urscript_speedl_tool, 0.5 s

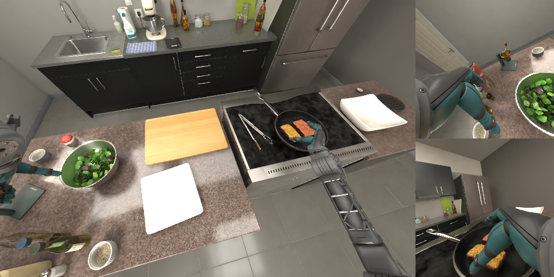R 471 577 399, -26 60 76, 75 -37 55, 96, tips 15 -12 123, 21 106 124, 4 106 125, -13 107 122. L -510 413 102, 1 100 2, 88 -1 47, 96, tips 15 12 123, 21 -106 124, 4 -106 125, -13 -107 122. Base. Head -3 58. Camera 765, 0 85 52, 100 0 0

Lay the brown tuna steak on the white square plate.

speedl(in_tool([-0.080, 0.033, -0.053, -0.05, -0.06, 0.39]), a=5) # right
rq_move(0) # right
set_thumb([0.000, 0.000, 0.000]) # right
set_index([0.000, 0.000, 0.000]) # right
set_middle([0.000, 0.000, 0.000]) # right
set_ring([0.000, 0.000, 0.000]) # right
speedl(in_tool([0.000, 0.000, 0.000, 0.00, 0.00, 0.00]), a=5) # left
rq_move(0) # left
set_thumb([0.000, 0.000, 0.000]) # left
set_index([0.000, 0.000, 0.000]) # left
set_middle([0.000, 0.000, 0.000]) # left
set_ring([0.000, 0.000, 0.000]) # left
set_base([0.000, 0.000, 0.000])
set_head([0.00, 0.00])
